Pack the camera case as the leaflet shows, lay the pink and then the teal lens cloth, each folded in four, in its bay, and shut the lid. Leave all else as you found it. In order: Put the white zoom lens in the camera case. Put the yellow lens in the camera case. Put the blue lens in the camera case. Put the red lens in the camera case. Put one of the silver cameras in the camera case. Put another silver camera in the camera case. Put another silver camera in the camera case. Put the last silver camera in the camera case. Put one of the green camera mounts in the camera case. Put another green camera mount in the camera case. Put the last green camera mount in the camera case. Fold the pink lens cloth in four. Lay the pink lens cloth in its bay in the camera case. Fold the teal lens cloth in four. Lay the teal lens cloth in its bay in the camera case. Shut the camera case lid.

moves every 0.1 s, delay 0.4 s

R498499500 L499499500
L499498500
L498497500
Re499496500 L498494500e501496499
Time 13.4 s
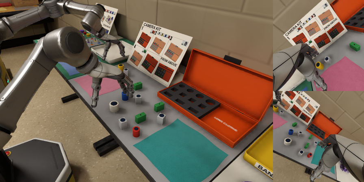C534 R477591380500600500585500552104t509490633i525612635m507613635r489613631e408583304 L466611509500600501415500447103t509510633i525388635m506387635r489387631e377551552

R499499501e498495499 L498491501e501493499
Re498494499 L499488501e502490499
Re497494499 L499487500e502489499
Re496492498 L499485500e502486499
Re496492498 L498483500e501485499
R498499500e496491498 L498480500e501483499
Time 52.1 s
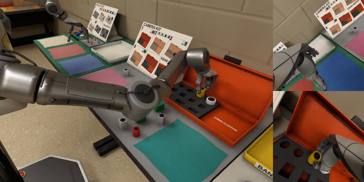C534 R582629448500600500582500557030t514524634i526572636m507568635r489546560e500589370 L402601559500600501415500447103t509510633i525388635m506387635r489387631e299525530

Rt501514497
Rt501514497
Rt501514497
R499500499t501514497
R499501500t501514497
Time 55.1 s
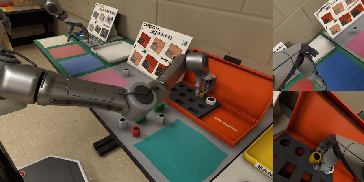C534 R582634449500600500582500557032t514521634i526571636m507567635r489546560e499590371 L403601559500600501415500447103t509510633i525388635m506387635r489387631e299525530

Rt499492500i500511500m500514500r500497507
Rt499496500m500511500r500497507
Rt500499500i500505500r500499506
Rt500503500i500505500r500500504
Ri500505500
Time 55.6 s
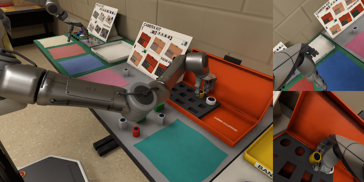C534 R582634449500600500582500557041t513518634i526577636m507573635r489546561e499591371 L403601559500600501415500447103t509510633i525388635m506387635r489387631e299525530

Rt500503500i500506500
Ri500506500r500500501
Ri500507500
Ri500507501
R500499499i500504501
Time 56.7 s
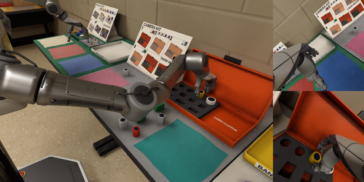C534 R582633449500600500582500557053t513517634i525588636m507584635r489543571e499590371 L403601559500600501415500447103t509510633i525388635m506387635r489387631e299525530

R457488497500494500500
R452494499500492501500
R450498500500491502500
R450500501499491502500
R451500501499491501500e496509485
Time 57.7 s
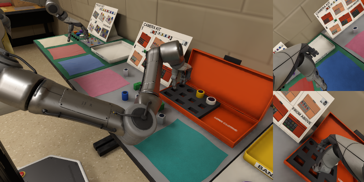C534 R546621448501600501570499571052t513517634i525585636m507585636r489543571e497599350 L403601560500600500415500447103t509510633i525388635m506387635r489387631e299525530

R448501502500490501500
R447501502499490501500
R448501502500491501500
R449502503500491501500
R452503502500491501500
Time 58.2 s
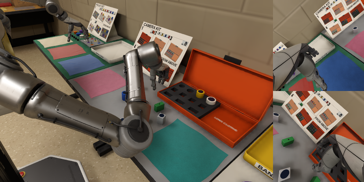C534 R522622449501600501559498581052t513517634i525585636m507585636r489543571e494604346 L403601559500600501415500447103t509510633i525388635m506387635r489387631e299525530

R458506501499493501500
R466509501500495501500
R475512500500497501500
R484511499
R491508499
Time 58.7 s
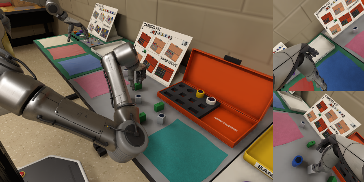C534 R495623451501600501545498589052t513517634i525585636m507585636r489543571e491610347 L402601559500600501415500447103t509510633i525388635m506387635r489387631e300525530

R496504499
hold
hold
R501504498
R502508497500499500500
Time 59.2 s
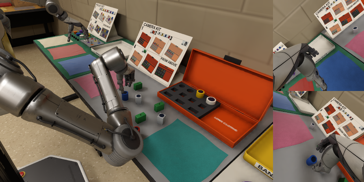C534 R484628451500600501540499591052t513517634i525585636m507585636r489543571e487615348 L403601559500600501415500447103t509510633i525388635m506387635r489387631e300525530

R502514497
R501516498
R500515498500500500500
R500510498
R500505498
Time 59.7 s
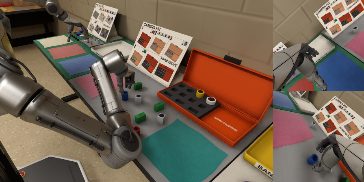C534 R484631451500600501540499592052t513517634i525585636m507585636r489543571e486616347 L403601559500600501415500447103t509510633i525388635m506387635r489387631e300525530

hold
hold
hold
Rt501503500i500496500m500496500
Rt501505500i500495500m500494500
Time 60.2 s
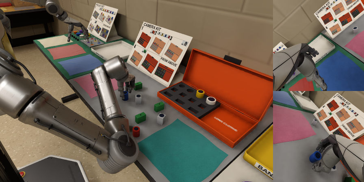C534 R484637450500600501540500592052t513517634i525585636m507585636r489543571e484618344 L403601559500600501415500447103t509510633i525388635m506387635r489387631e300525530

Ri500495500m500494500
Rt501504500i500495500m500494500
Rt501503500i500494500m500494500
Rt501503501i500494500m500494500
Rt501503501i500494500m500494500
Rt501504500i500494500m500494500
Rt501506500i500494500m500494500
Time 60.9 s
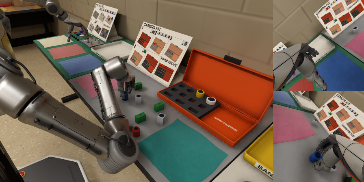C534 R484637450500600501540500592040t514522634i525579636m507578636r489543571e484618344 L403601559500600501415500447103t509510633i525388635m506387635r489387631e300525530

Rt500502499i500499499m500494499
Rt501506499i500497499m500498499
Rt501512497i499494498m500496497r500501498
Rt501514497r500500497
Rt501513497r500500497
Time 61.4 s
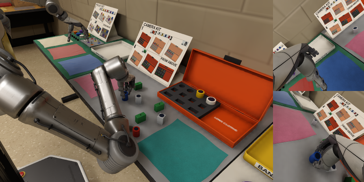C534 R484637450500600501540500592028t514526635i526571636m507568636r489543571e484618344 L403601559500600501415500447103t509510633i525388635m506387635r489387631e300525530

Rt501512498r500500497
R499497499t501511498i499493499r500500497
R499492499t501511498r500500497
R499484500
R500477499t501512498i499493498r500501497
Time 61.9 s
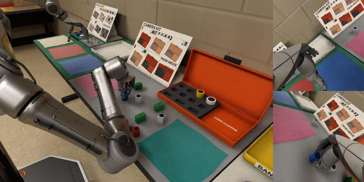C534 R484637450500600501540500592027t515527634i526571636m507568635r489543569e484618344 L403601559500600501415500447103t509510633i525388635m506387635r489387631e300525530

R504470499500501500500t501512498r500501497
R512466500499503500500t501513497m499495499r500501497
R524471501499505500500t501515496i499492497m499494498r500501498
R537483502500507500500t501516496i499491497
R546492502500508500500t501515496r500502499
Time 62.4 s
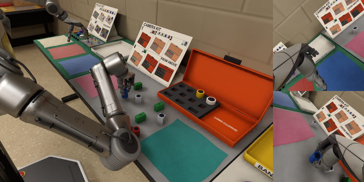C534 R484631450500600501540499592027t515527634i526571636m507568635r489544564e486616346 L403601559500600501415500447103t509510633i525388635m506387635r489387631e300525530

R548497503500509500500t501515496
R548499504501509499500t501515496
R547500505501509499500t501515496
R548500505500509499500t501515496
R549500505500509499500t501515496
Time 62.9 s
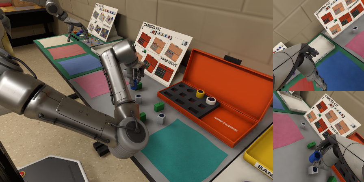C534 R499620452499600500548501588025t515528634i527571636m506567635r489546561e492607349 L403601559500600501415500447103t509510633i525388635m506387635r489387631e300525530

R549500505501510499500t501515496
R548500504501510499500t501515496i498490497e506488513
R548500503501509498500t501515496
R548499504500509498500t501515496
R547500504500509499500t501515496
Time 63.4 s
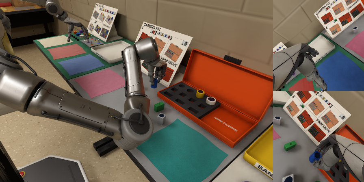C534 R524620455499600499562501579025t515528634i527571636m506567635r489547560e495602354 L403601559500600501415500447103t509510633i525388635m506387635r489387631e299525530

R547500504501509499500t501515496
R546501503501509498500t501515496
R544503504500509498500t501515496
R535508504500507498500t501515496
R523515504t501515496
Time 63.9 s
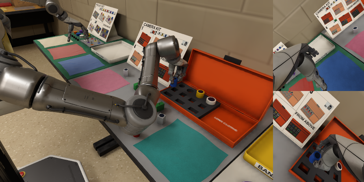C534 R550620458499600499574502567025t515528634i526571635m506567635r489547560e498595363 L403601559500600501415500447103t509510633i525388635m506387635r489387631e299525530

R513517502501502498500t501515496
R505514501t501515496
R501509499t500515496
Rt500515496
Rt500515497
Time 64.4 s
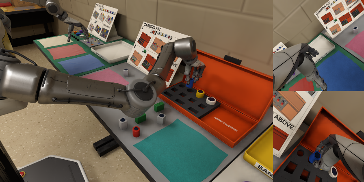C534 R570624460499600500582501557025t515528634i526571635m506567635r489547560e498589375 L403601560500600501415500447103t509510633i525388635m506387635r489387631e299525530

Rt500515497
Rt500515496
R500500499t500515496
R499502499t500515496
R499503498t500515496
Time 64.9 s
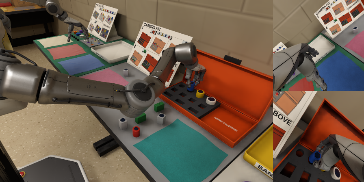C534 R572629461500600500582500557025t515528634i526571635m506567635r489547560e498591376 L403601559500600501415500447103t509510633i525388635m506387635r489387631e299525530

R499504498t500515496
R499504499t500515496i498489497
R499505499t500515496
R500505499t500515496m501496499
R500505498t500515496
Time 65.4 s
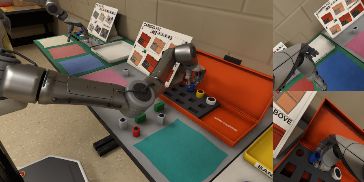C534 R572630461500600500582500557025t515528634i526571635m506567635r489547560e497592376 L403601559500600501415500447103t509510633i525388635m506387635r489387631e299525530

R499505498t500515496
R498505498t500515496
R499504499t500515496
R499501499t500515496
Rt500515496
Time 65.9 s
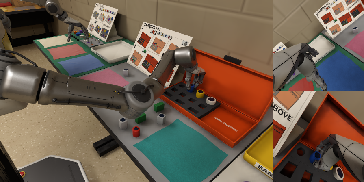C534 R572633461500600500582500557025t515528634i526571635m507567635r489547560e497593376 L403601559500600501415500447103t509510633i525388635m506387635r489387631e299525530

Rt500515496
Rt500515496
Rt500508499i499495499m500498500
Rt500499500i500499500m500499500
Ri500501500m500501500
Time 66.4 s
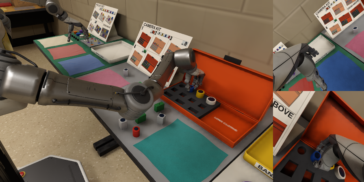C534 R571635461500600500582500557025t515528634i526571635m507567635r489547560e496594376 L403601559500600501415500447103t509510633i525388635m506387635r489387631e299525530

hold
Rt500500499i500501500m500502500
Rt500499500i500501500
Rt499496500i500505500m500505500
Rt499493500i499508499m500511499r500498505
Rt499493500i499508500m500512500r500497507
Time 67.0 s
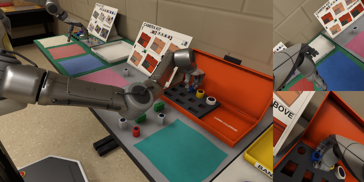C534 R571635461500600500582500557029t514526634i527573636m507569636r489547560e496594376 L403601559500600501415500447103t509510633i525388635m506387635r489387631e299525530

Rt499497500r500497507
Rr500499506
Rt500501500i500501500
hold
Rr500500501
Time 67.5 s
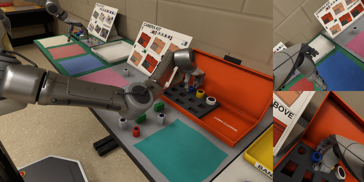C534 R571635461500600500582500557047t513518634i526581636m507582636r489544567e496594376 L403601559500600501415500447103t509510633i525388635m506387635r489387631e299525530

hold
Ri500501500m499500500
hold
R500497499
R500492499
R498484498
R495477495500499500500
R488475489500496500500e506494483
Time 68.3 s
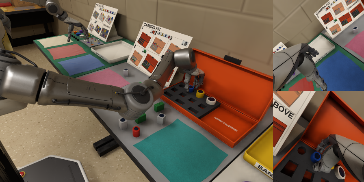C534 R571635461500600500582500557047t513519634i526582635m506582636r489543571e496594376 L403601559500600501415500447103t509510633i525388635m506387635r489387631e299525530

R479477480500493500500e506499469
R471483471500489500500
R465489465500486501500
R463495463500484501500
R463499463499483501500
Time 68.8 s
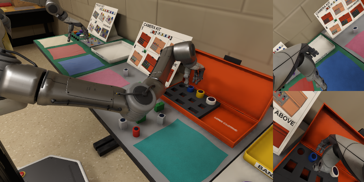C534 R567624457501600500579499561047t513519634i526582636m506582636r489543571e499592368 L403601560500600500415500447103t509510633i525388635m506387635r489387631e299525530

R463501463499483502500
R463502463500483502500
R463502462500483502500
R463501461500483502500
R463500462499483502500
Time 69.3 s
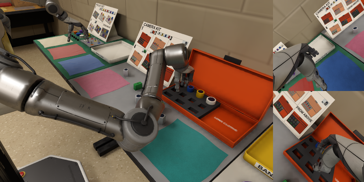C534 R550621440502600500562499578047t513519634i526582636m506582636r489543571e498597346 L403601559500600501415500447103t509510633i525388635m506387635r489387631e299525530

R463499463499482501500
R464499463500482501500
R464500462500483502500
R464500461500483502500
R463500461500483502500
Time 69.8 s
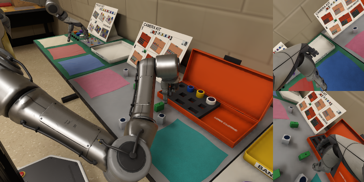C534 R530622421501600500536499593047t513519634i526582636m506582636r489543571e492597321 L403601559500600501415500447103t509510633i525388635m506387635r489387631e300525530

R463502462499483501500
R464505463499484501500
R469508468500487502500
R476513476500492502500
R484515485499496501500
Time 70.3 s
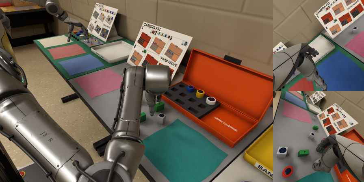C534 R511622401501600501506499600047t513519634i526582636m506582636r489543571e482590298 L403601559500600501415500447103t509510633i525388635m506387635r489387631e300525530

R491514491
R495509495500499501500
hold
hold
hold
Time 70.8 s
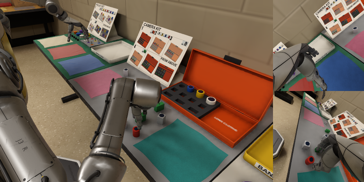C534 R499628388501600500489500599047t513519634i526582636m506582636r489543571e471584283 L403601559500600501415500447103t509510633i525388635m506387635r489387631e300525530

hold
hold
R499500500
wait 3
R499504499
R499509499
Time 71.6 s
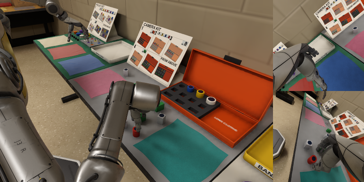C534 R498629388500600500489500599047t513519634i526582636m506582636r489543571e471585283 L403601559500600501415500447103t509510633i525388635m506387635r489387631e300525530

R499514499
R500516500
R500515500
R500510500
R499504499
R499501499
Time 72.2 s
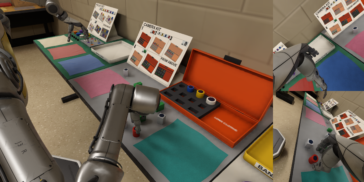C534 R498633388500600500489500599047t513519634i526582636m506582636r489543571e470587283 L403601559500600501415500447103t509510633i525388635m506387635r489387631e300525530

hold
hold
Rt501503500i500496500m501496500
Rt501505500i500495500m501494500
Ri500495500m500494500
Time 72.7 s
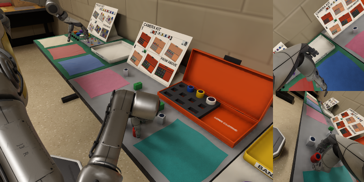C534 R498638388500600500489500599047t513519634i526582636m506582636r489543571e469590284 L403601559500600501415500447103t509510633i525388635m506387635r489387631e300525530

Rt501504500i500495500m500494500
Rt501504500i500495500m500494500
Ri500495500m500494500
Rt501504500i500495500m500494500
Rt501504500i500495500m500494500
Rt501504500i500494500m500494499
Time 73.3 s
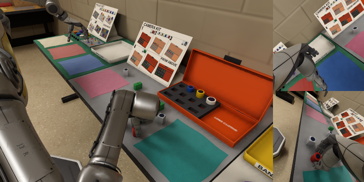C534 R498638388500600500489500599034t514525634i526575636m507574636r489543571e469590284 L403601559500600501415500447103t509510633i525388635m506387635r489387631e300525530

Rt500499500i500494500m500499499
Rt500505499i499498499m500497498
Rt501511498i499497499m500495498r500500498
Rt501513497i499498498r500500497
Rt501512497i499496498r500500497
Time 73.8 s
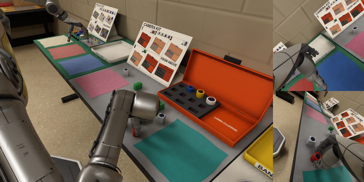C534 R498638388500600500489500599024t515527634i526569636m507567636r489543571e469590284 L403601559500600501415500447103t509510633i525388635m506387635r489387631e300525530

Rt501511497r500500497
R499497499t501510498m499494498r500500497
R499492499t501510498r500500497
R500483499t501511498r500501497
R500474500t501511498r500501497
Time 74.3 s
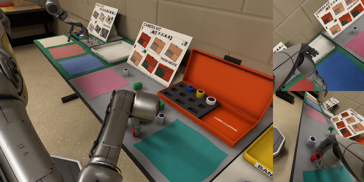C534 R498638388500600500489500599023t515529634i526569635m507567636r489543568e469590284 L403601559500600501415500447103t509510633i525388635m506387635r489387631e300525530

R503468506500502500500t501511498r500501497
R509465515500506500500t501511497i500495499r500501497
R517472525500510500500t500511497
R525485533500514500500t500511497r500501499
R529495537500517500500t500511498r500501499
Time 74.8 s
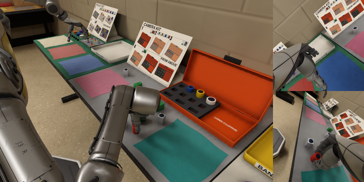C534 R498632388500600500489500599023t515529634i525569635m507567636r489544563e471586283 L403601559500600501415500447103t509510633i525388635m506387635r489387631e300525530

R529499539501518500500t500513497i499494498m500493497
R529500540501518499500t501514496i499493498m500492497
R530500540501518499500t501514496
R531500540500518499500t500514496
R531501540500518498500t500514496
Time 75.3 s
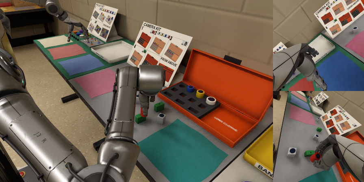C534 R508621402499600499509501600023t515529634i526568635m507567636r489546560e482588296 L403601559500600501415500447103t509510633i525388635m506387635r489387631e300525530

R530500540500518498500t500514496
R530499540501518498500t500514496
R530499540501518499500t500514496
R530501540500517499500t500514497
R530501539500516498500t500514497
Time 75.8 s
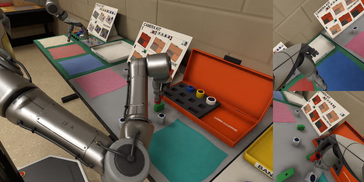C534 R526621426499600499543501590022t515529634i526568635m507567636r489546560e493597325 L403601559500600501415500447103t509510633i525388635m506387635r489387631e300525530

R530501538500515498500t500514497
R530501537501513498500t500514496
R532501536501511498500t500514496m500493497
R531503535500510498500t500514496
R529506535500509499500t500514496
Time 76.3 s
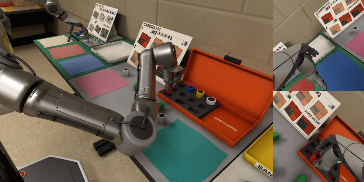C534 R541621445499600500566501575022t515529634i526568635m507566636r489546560e497598346 L403601559500600501415500447103t509510633i525388635m506387635r489387631e300525530

R524511529501507498500t500514496i498494498
R518516520501505498500t500514496
R511517511t500514497
R506514505t500514496
R502509501t500514496
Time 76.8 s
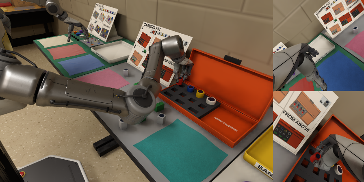C534 R557623465499600499580501560022t515529634i526568635m507567636r489546560e498592373 L403601559500600501415500447103t509510633i525388635m506387635r489387631e300525530

R500504500t500514496
Rt500514496
Rt500514497
Rt500514497
Rt500514496
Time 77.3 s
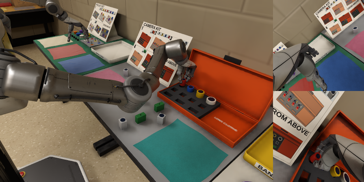C534 R563630472500600500582500557022t515529634i525568635m507566636r489546560e495591383 L403601559500600501415500447103t509510633i525388635m506387635r489387631e299525530

Rt500514496
R499498498t500514496
R499498497t500514496
Rt500514496
Rt500514497
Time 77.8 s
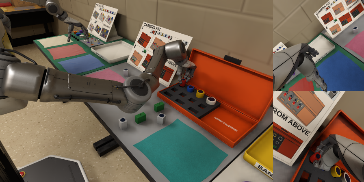C534 R563630472500600500582500557022t515529634i525568635m507566636r489546560e495592383 L403601559500600501415500447103t509510633i525388635m506387635r489387631e299525530

R500499499t500514497
Rt500514497
R500501500t500514496
R500503500t500514496
R500503500t500514496
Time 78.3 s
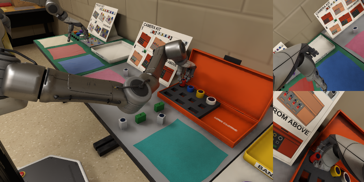C534 R563630472500600500582499557022t515529634i525568635m507566636r489546560e495592382 L403601559500600501415500447103t509510633i525388635m506387635r489387631e299525530

R499503499t500514496
R499504498t500514496
R500504498t500514497
R500504498t500514497
R499503499t500514497
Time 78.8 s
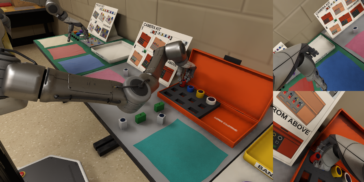C534 R563631472500600500582500557022t515529634i525568635m507566636r489546560e495592383 L403601559500600501415500447103t509510633i525388635m506387635r489387631e299525530

R499503499t500514496
R500503499t500514496
R500504499t500514496
R499503499t500515497
Rt500515497
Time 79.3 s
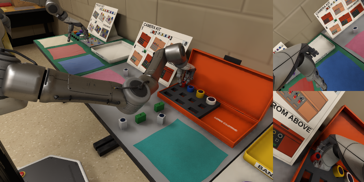C534 R563634472500600500582500557022t515529634i525568635m507566636r489546560e494593383 L403601559500600501415500447103t509510633i525388635m506387635r489387631e299525530

Rt500515497
Rt500514496
R500500499t499514496
Rt499514496
Rt500511497i500496499m499495498
